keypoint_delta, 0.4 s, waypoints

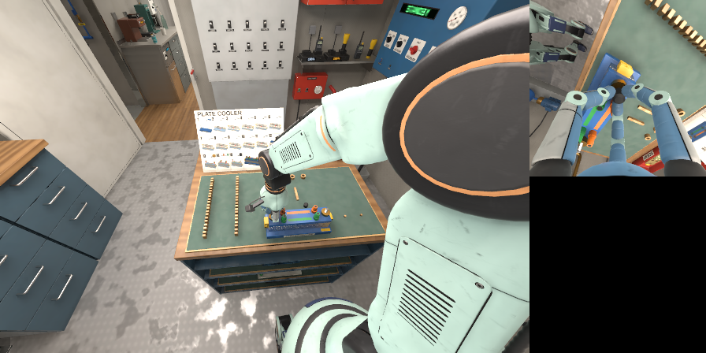R 30 551 314, 0 100 0, -9 0 100, 13, tips 0 -12 146, 13 8 146, -14 8 146. Base. Head -5 49. Camera 680, 0 75 66, 100 0 0

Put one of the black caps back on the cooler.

R500498499499501491498501510t500494500i505503500m495503500 B500500500
